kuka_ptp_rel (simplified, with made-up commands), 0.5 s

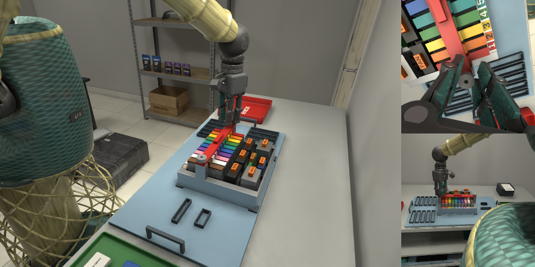R joints 138 4 43 99 -37 -56 12, 693 94 1019, 0 0 -100, -68 73 0, 25. Torso joints 579. Base. Camera 784 -605 1372, -22 83 -51, 97 25 -1

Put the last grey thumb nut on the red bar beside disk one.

PTP_REL {A1 2.71, A2 -3.64, A3 -3.96, A4 -0.11, A5 6.43, A6 2.50, A7 15.68}
GRIP(0.0)
